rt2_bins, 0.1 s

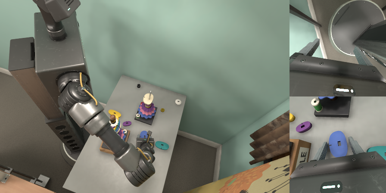R 393 -296 758, 22 66 -72, 95 -31 1, 67. L 44 164 579, 30 -22 -93, -86 -48 -16, 110. Base. Camera 153 -683 1967, 24 48 -84, 95 -30 9

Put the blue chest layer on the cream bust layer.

0 128 128 128 128 128 128 136 128 128 128 128 128 128 0 128 128 128
